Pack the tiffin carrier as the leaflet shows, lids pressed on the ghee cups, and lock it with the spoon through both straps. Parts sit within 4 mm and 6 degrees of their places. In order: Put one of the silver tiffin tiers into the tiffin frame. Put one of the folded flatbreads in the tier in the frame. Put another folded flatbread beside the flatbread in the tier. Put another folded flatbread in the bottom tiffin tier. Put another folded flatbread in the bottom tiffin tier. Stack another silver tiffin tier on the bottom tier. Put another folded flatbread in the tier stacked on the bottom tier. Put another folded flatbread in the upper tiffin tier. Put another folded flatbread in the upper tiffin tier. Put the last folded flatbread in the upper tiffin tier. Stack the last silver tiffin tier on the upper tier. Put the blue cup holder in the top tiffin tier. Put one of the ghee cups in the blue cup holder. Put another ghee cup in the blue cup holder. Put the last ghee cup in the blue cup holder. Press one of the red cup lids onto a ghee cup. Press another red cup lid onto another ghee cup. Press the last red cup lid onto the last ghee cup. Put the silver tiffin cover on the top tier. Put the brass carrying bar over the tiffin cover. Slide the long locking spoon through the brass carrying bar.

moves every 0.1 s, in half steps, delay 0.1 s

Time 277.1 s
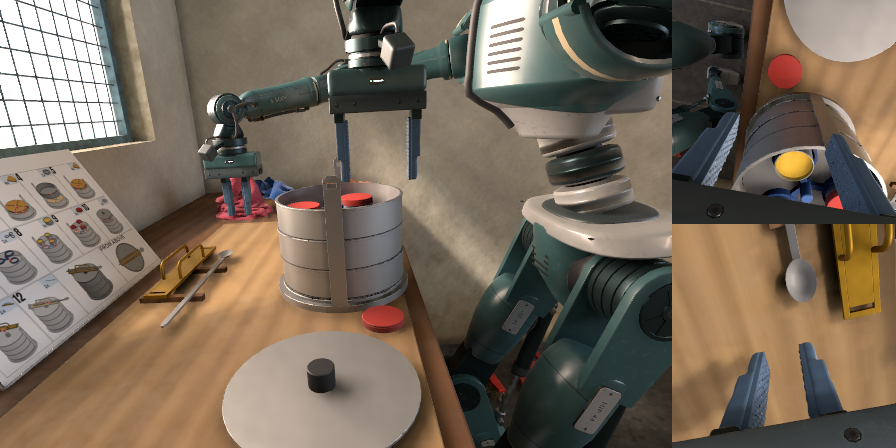C516 R449551457501600500400501506026e514486493 L517525375499600506400499503072e531459299

L502622502502462500500
L498618502502466500500
L496606500502470500500
L496584500500478500500e483540513
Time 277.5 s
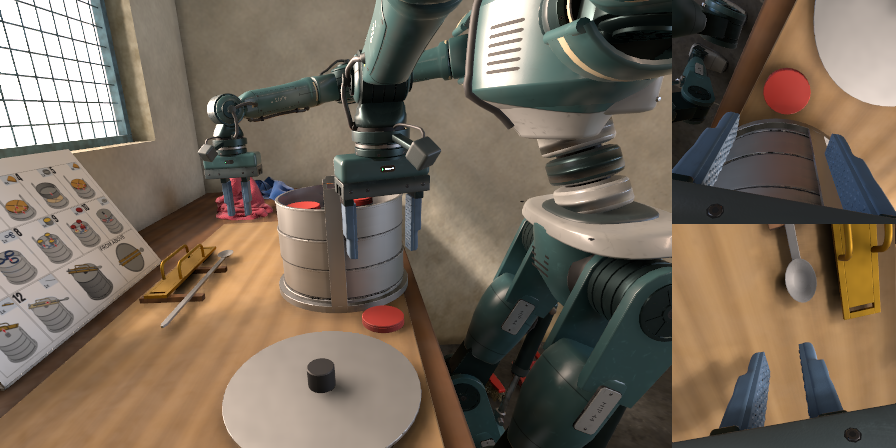C516 R449551457501600500400501506026e514486493 L517550375499600506403500476072e527470300

L500558502500488502500
L502534500
L502518498
hold
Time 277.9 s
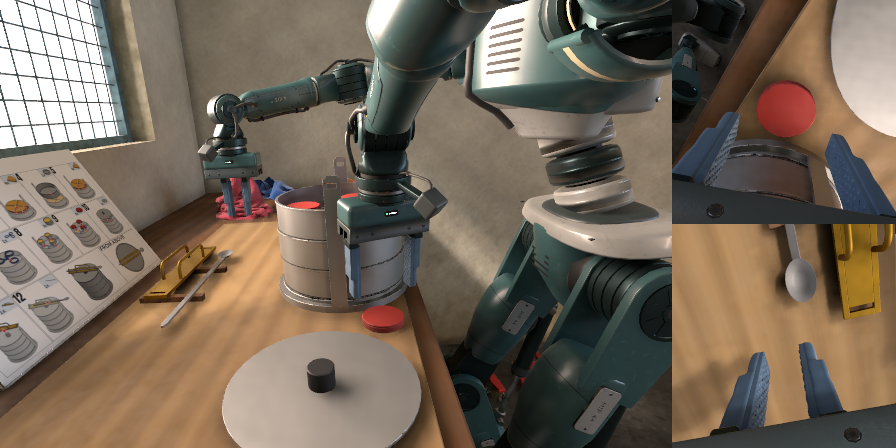C516 R449551457501600500400501506026e514486493 L517561375498600506405500468072e524477302

L500502500
hold
hold
L498514500
L498530502
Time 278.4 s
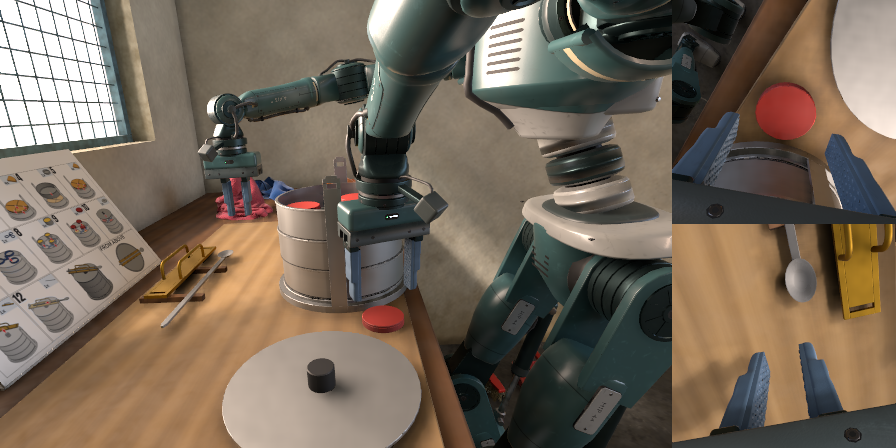C516 R449551457501600500400501506026e514486493 L517562375497600506405500468072e524478302

L498542502
L498546500
L500536500
L502520500
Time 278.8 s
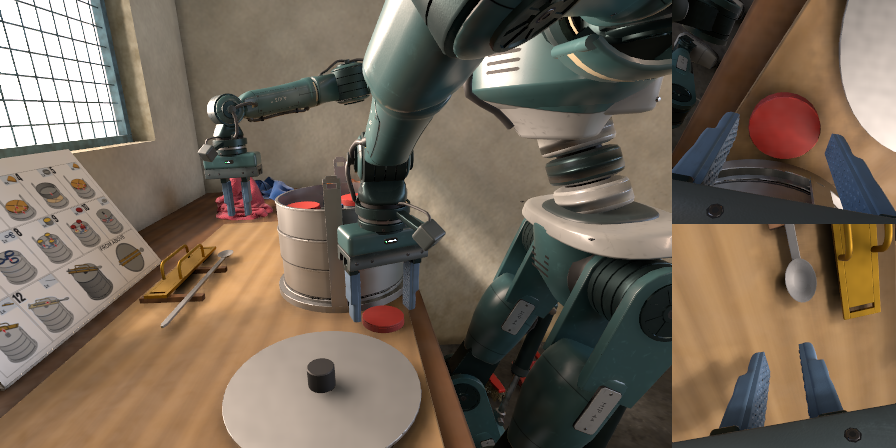C516 R449551457501600500400501506026e514486493 L516571376498600506405500468072e523482304

L502508500
hold
hold
L500500500500500500473
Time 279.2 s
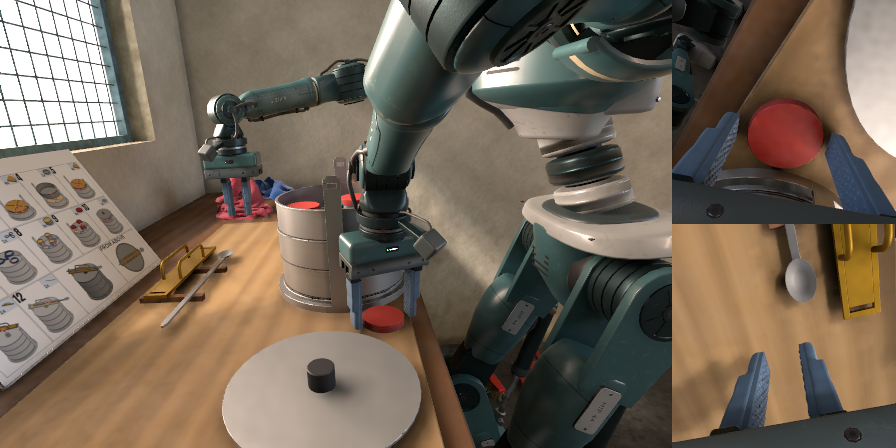C516 R449551457501600500400501506026e514486493 L517572376498600506405500468072e523484305

hold
hold
hold
hold
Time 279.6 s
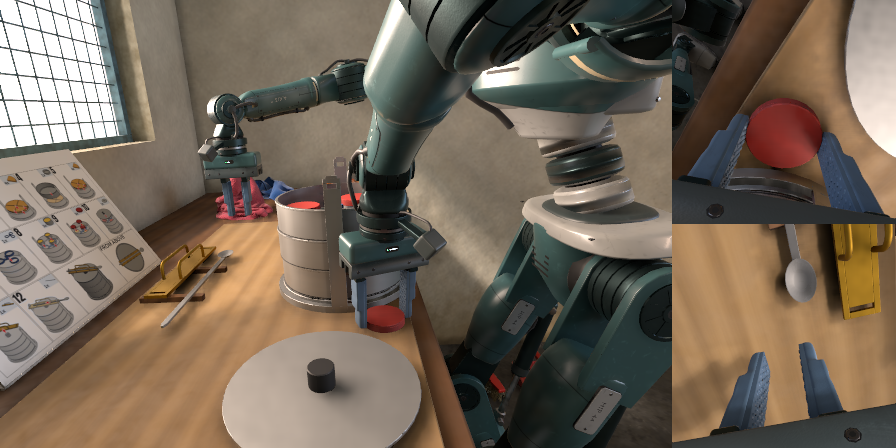C516 R449551457501600500400501506026e514486493 L517572376498600506405500468057e523484305

L498494502
L498484502
L498462502
L500442502e503462490
L500424504500498500500
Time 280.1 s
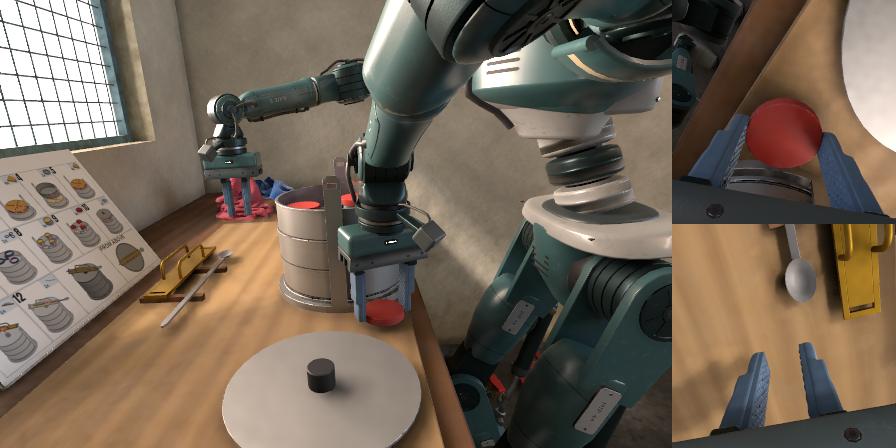C516 R449551457501600500400501506026e514486493 L516568376497600506405500468057e523482304

L500418502
L500432500
L500456498
L500480498
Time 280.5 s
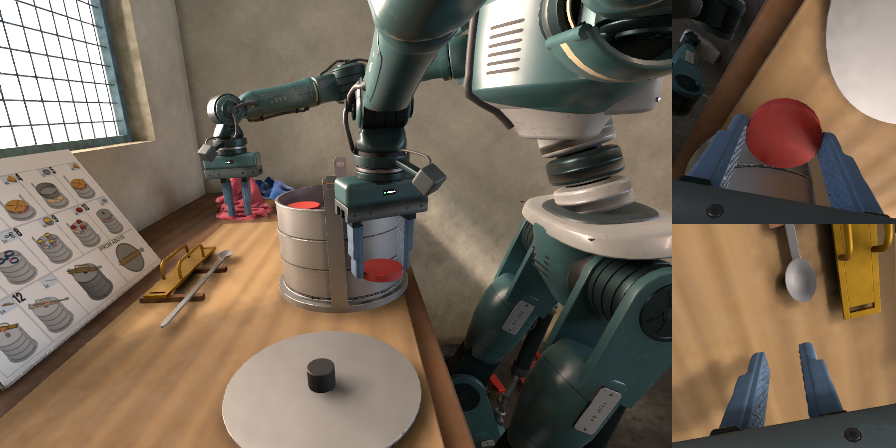C516 R449551457501600500400501506026e514486493 L516553376497600506405499467057e525473302

L500494500
hold
hold
L500484500
L498464502
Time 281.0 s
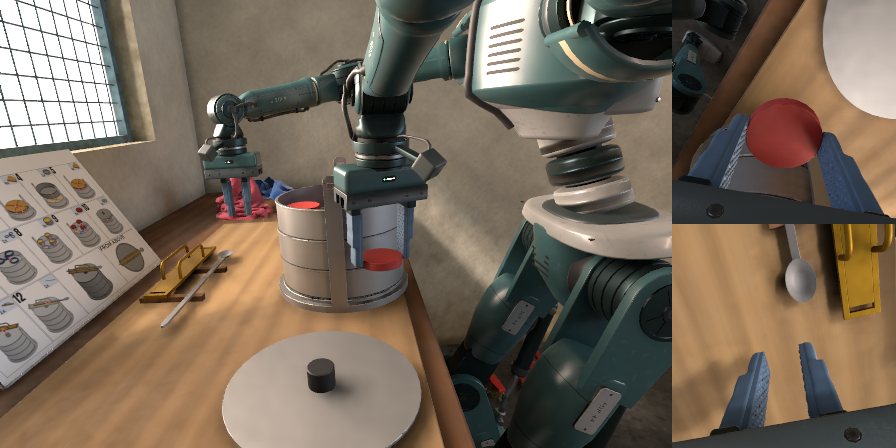C516 R449551457501600500400501506026e514486493 L516550376497600506405500467057e526472301

L498434506
L500408508500498498500e508450500
L499390514e506442504
L499388526500496500500e499440516
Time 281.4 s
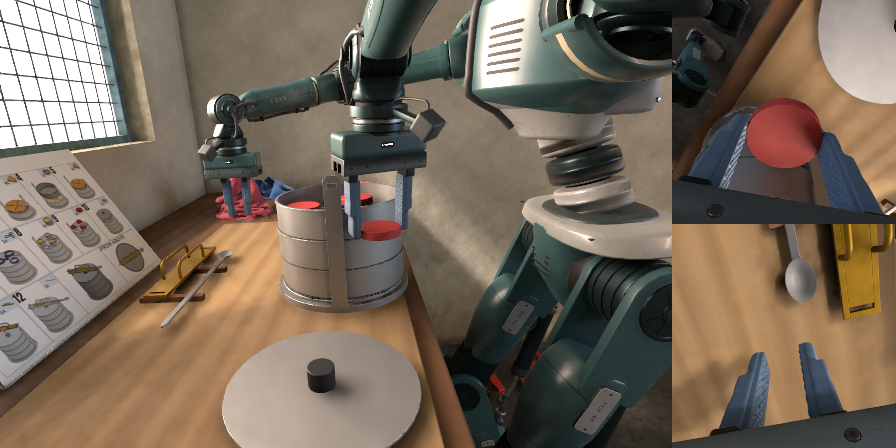C516 R449551457501600500400501506026e514486493 L516537377498600506406500467057e527466300

L506412548500492500500
L509444568500490500500
L496488576500488498500
L478522573500488500500
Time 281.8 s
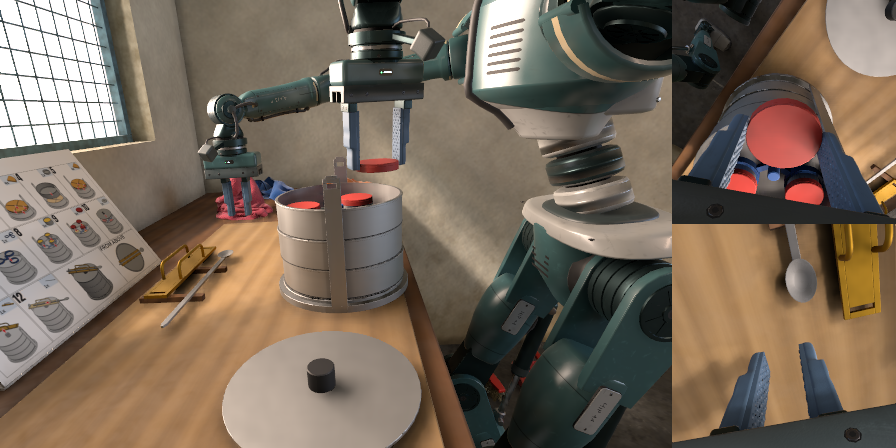C516 R449551457501600500400501506026e514486493 L517518386497600506407500462057e523455308

L465542552500490500500
L463546528
L477542511e487520513
L492536502e494510504
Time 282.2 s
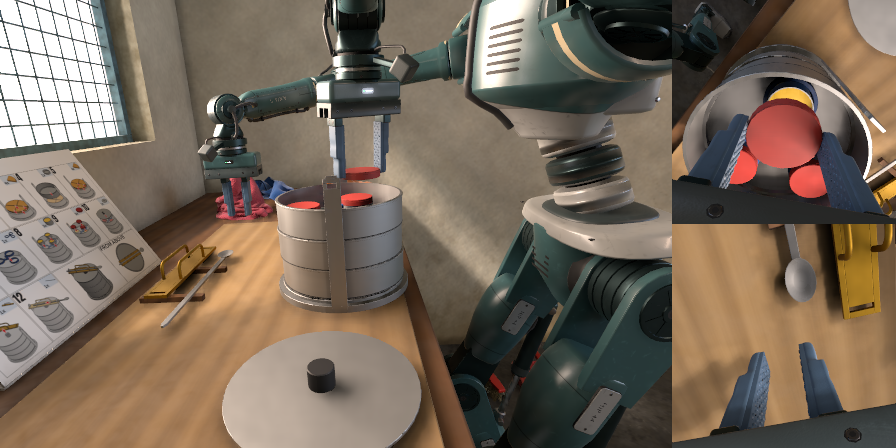C516 R449551457501600500400501506026e514486493 L511525398497600505410500456057e515457320

L498524500
L500514500
hold
hold
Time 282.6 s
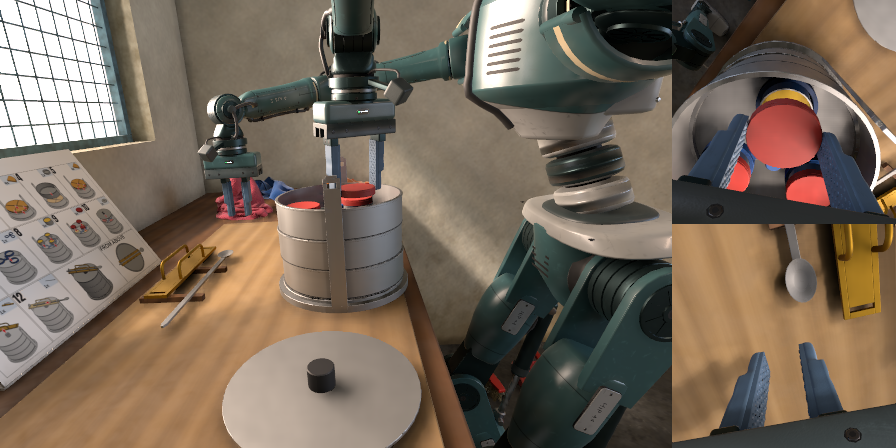C516 R449551457501600500400501506026e514486493 L510530398497600506410500456057e514459321

hold
L498508498
L498518498
L498528498
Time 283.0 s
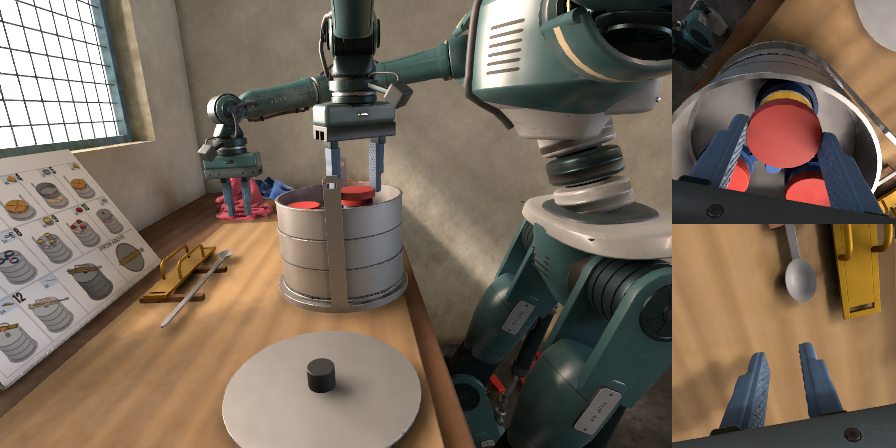C516 R449551457501600500400501506026e514486493 L510532398497600506410500456057e514459321

L500534500
L500530500
L500524498
L498518498
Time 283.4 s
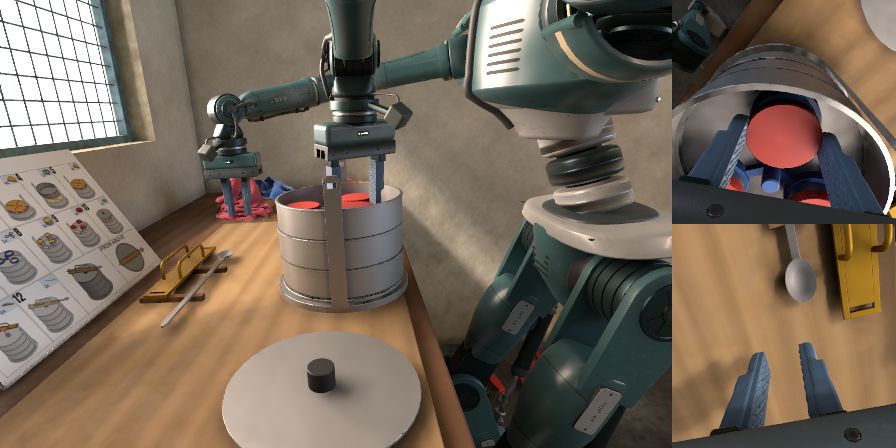C516 R449551457501600500400501506026e514486493 L510538398497600506410500456057e513463322

L498516500
L500510500
L500510500
hold
hold
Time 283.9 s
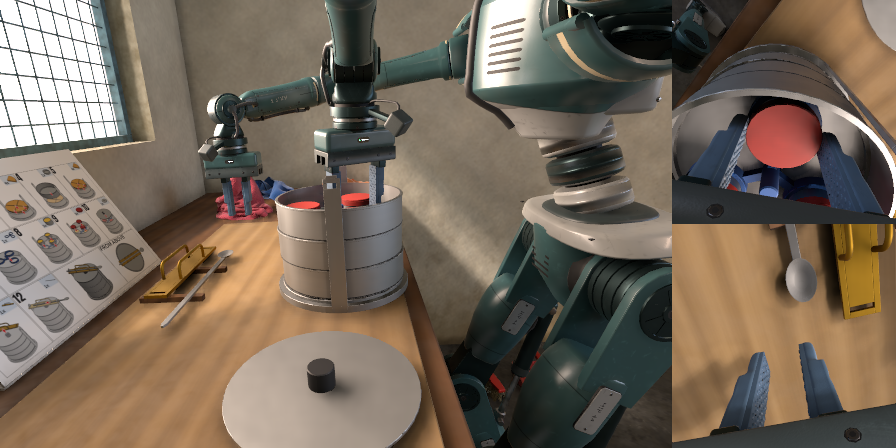C516 R449551457501600500400501506026e514486493 L510540398497600506410500456057e512464322

L500508500
L500504500
L500494500
L500480500
L500464500
L500458500
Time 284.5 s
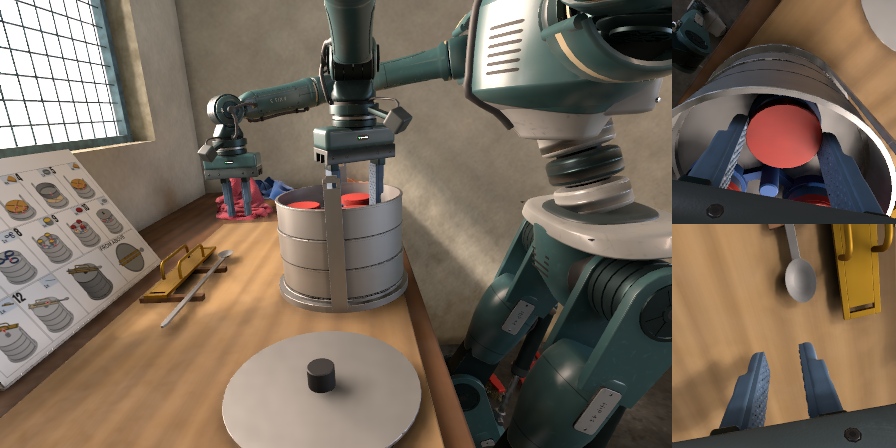C516 R449551457501600500400501506026e514486493 L509538398497600506410500456057e513463322

L500466500
L500478502
L500488502
hold
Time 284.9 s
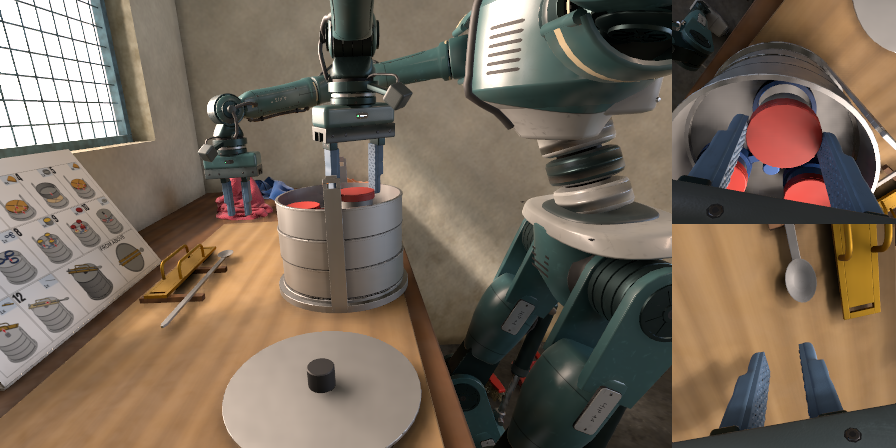C516 R449551457501600500400501506026e514486493 L510531398497600506410500456057e514460321

hold
hold
L500508500e500494500
L500516500e498500502
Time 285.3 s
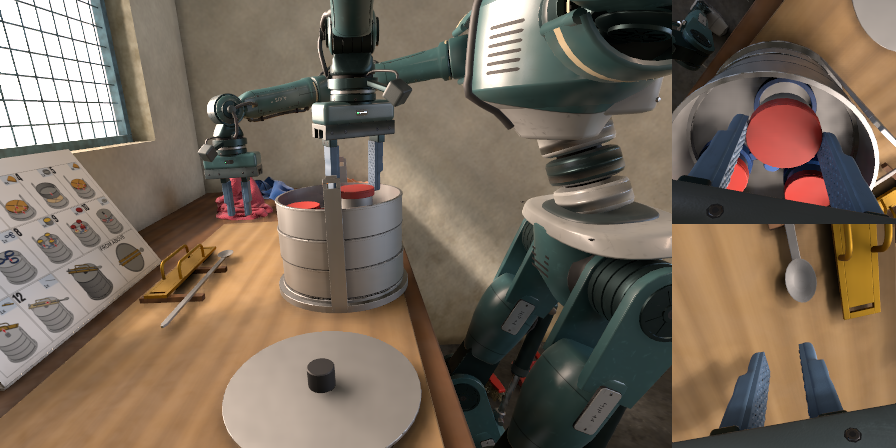C516 R449551457501600500400501506026e514486493 L510531398497600506410500456057e514460321

L498524500
L498530498
L500530500
L502526500
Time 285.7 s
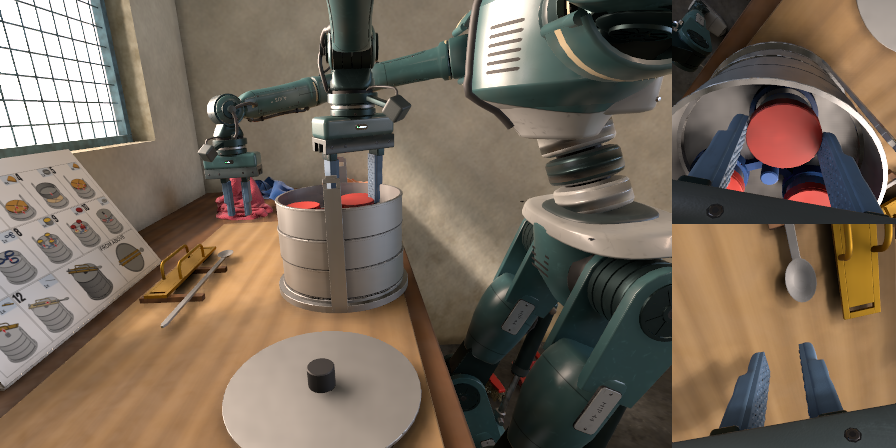C516 R449551457501600500400501506026e514486493 L509536398497600506410500456057e513461321

L502518500
L500510500
L500506500
L500502500500500500514
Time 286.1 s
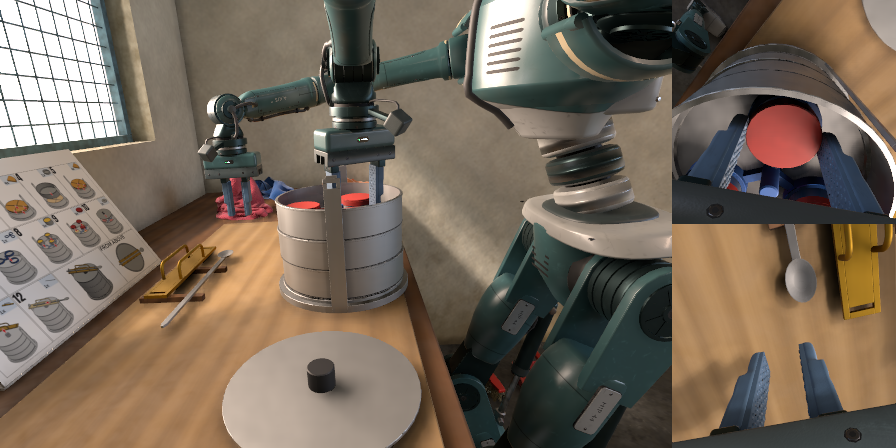C516 R449551457501600500400501506026e514486493 L509540398497600506410500456057e512464322

L500502500500500500511
hold
hold
L502498500
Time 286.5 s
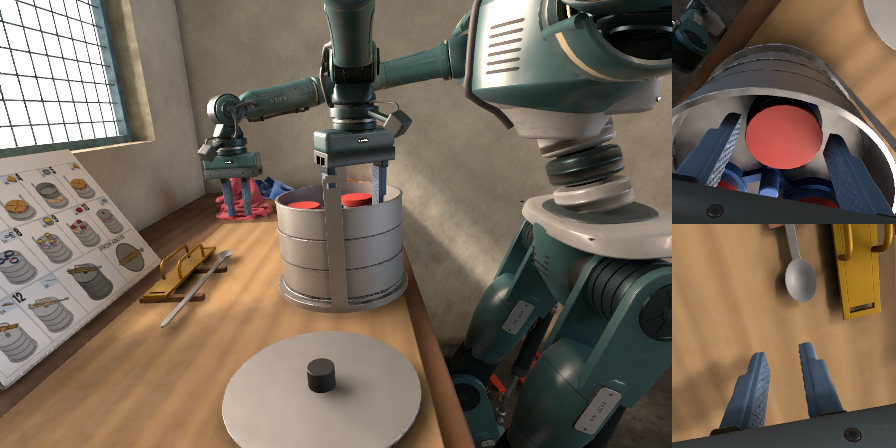C516 R449551457501600500400501506026e514486493 L509540398497600506410500456068e512464322

L502488502
L502476502
L502458500
L502444498
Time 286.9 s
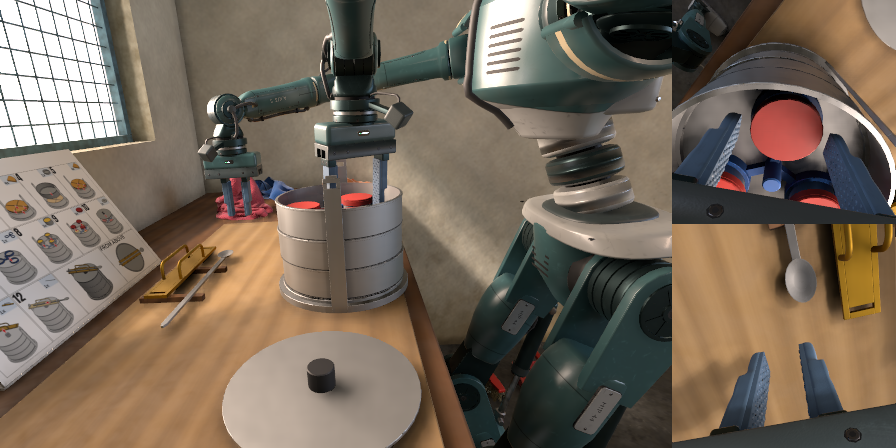C516 R449551457501600500400501506026e514486493 L510536398497600506410500456068e512463322

L502436496
L504436492500502500482e515466489
L507440484e521466481
L511448471498504498500
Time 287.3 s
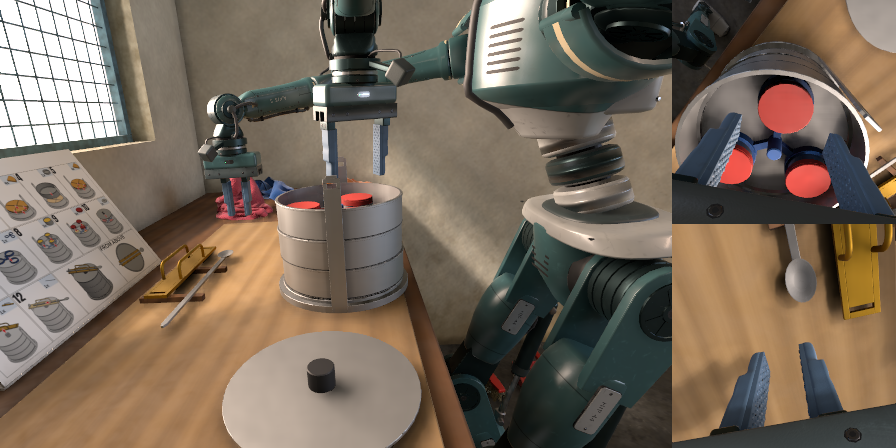C516 R449551457501600500400501506026e514486493 L511523397497600506410500457063e515457319

L512464451498506498500
L507482434498508498500
L500502422498508498500
L490520416496510498500
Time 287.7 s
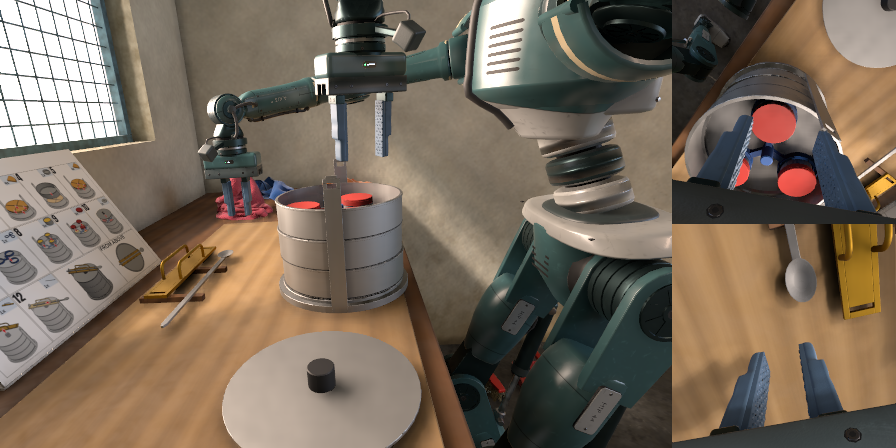C516 R449551457501600500400501506026e514486493 L512517385498600505408500461050e522454310

L480546415496512498500e549532437
L472568415496512500500
L466580418496510500500
L462586418496510498500
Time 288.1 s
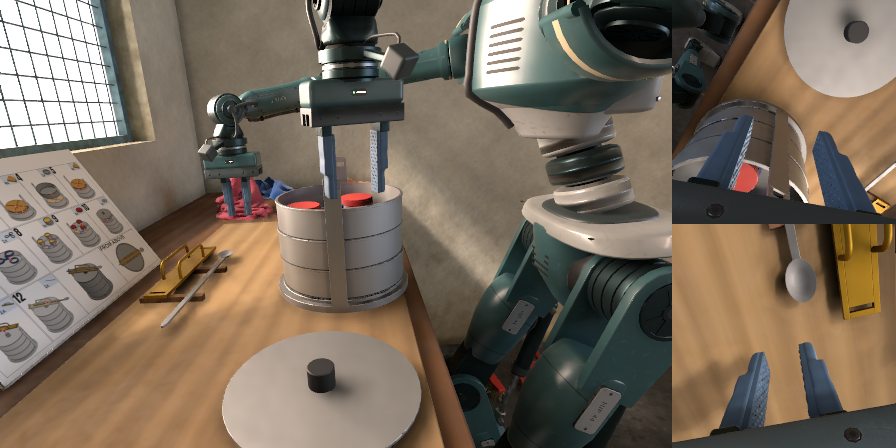C516 R449551457501600500400501506026e514486493 L508527368499600503405500469050e532461297

L458590420498510500500
L460592420498512500500
L464586426496510500500
L469576436496508500500e512518491
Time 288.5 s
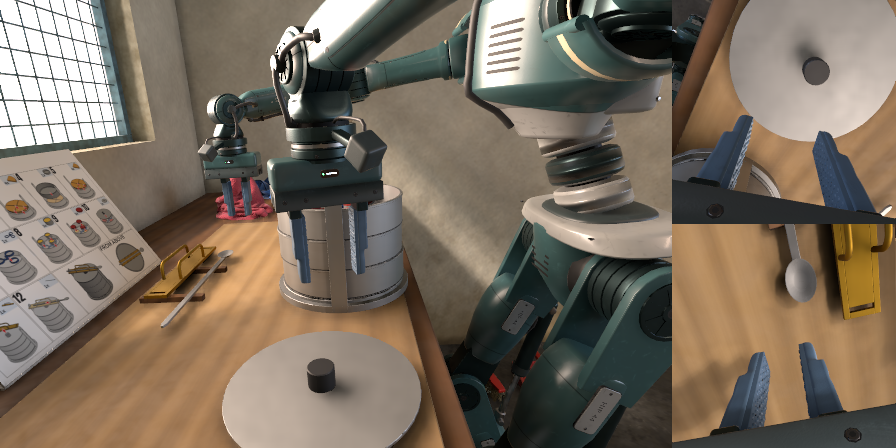C516 R449551457501600500400501506026e514486493 L499547350500600501403501477050e539471290

L478556455498506502500
L487536473498504502500
L495522488
L500512498500500500500
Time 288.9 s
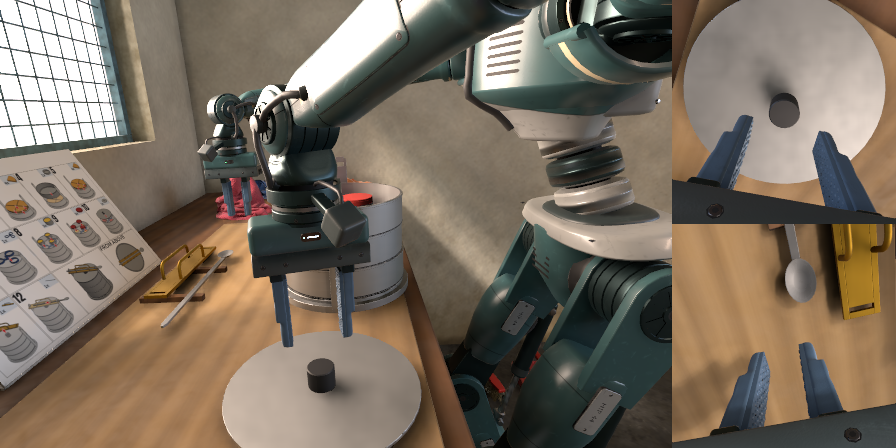C516 R449551457501600500400501506026e514486493 L496558342500600499402500480050e541474289

L502506502
hold
L500500500
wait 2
L500508500
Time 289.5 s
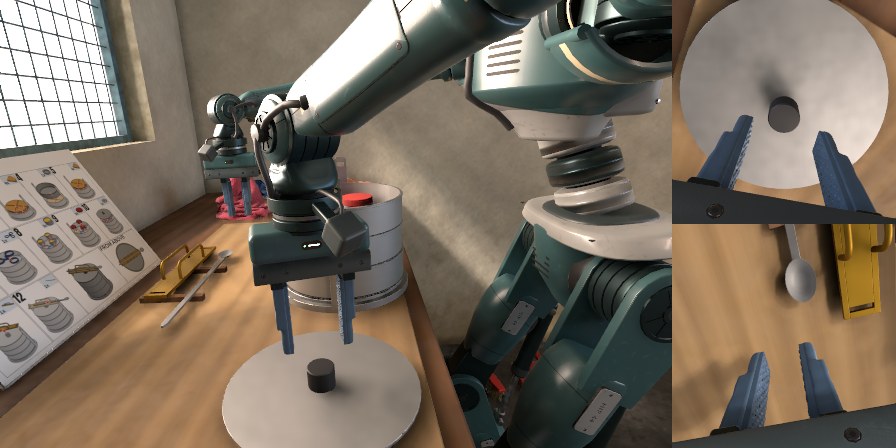C516 R449551457501600500400501506026e514486493 L496559342500600500402500480050e541475289

L500520500
L500534498
L500540498
L500538498
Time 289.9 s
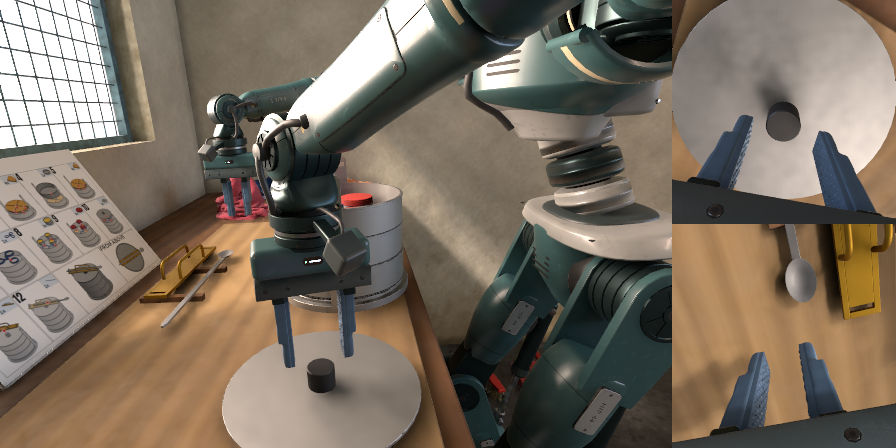C516 R449551457501600500400501506026e514486493 L496564341500600500402500480050e540476290

L500532498
L500520500
L502510502
hold
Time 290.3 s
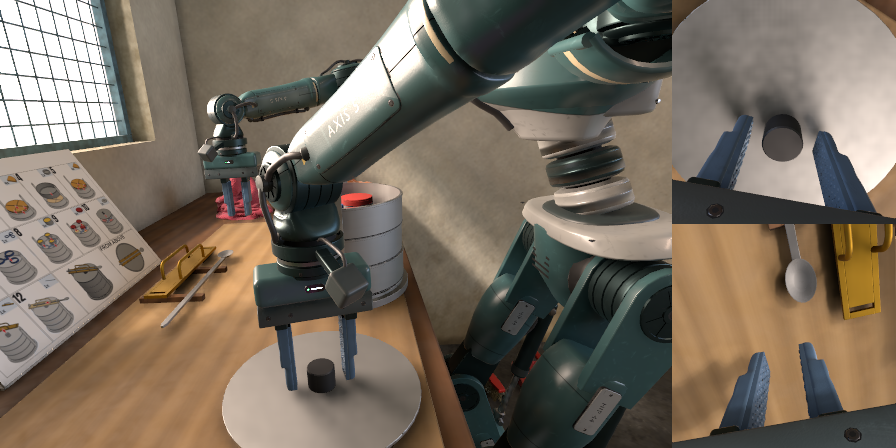C516 R449551457501600500400501506026e514486493 L496569341500600500402500480050e538479291

L500500500
L500500498500500500460
L500500500500500500460
L500500500500500500460
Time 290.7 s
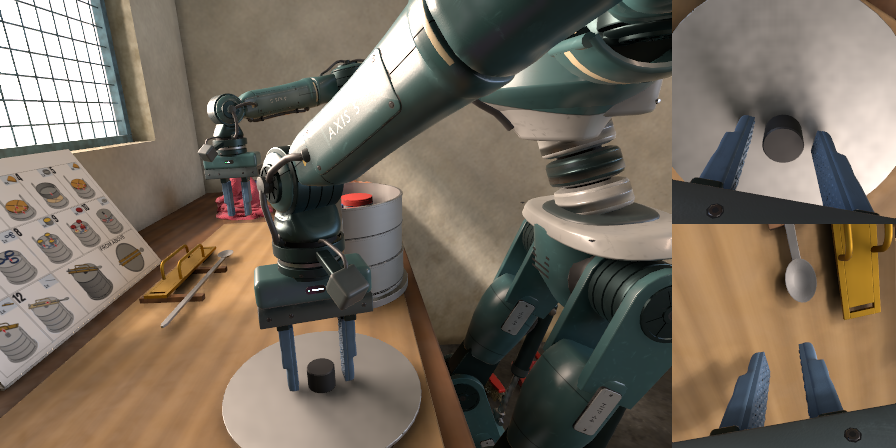C516 R449551457501600500400501506026e514486493 L496570341500600500402500480043e538479291

L500500500500500500461
hold
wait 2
L500494500
L500484502
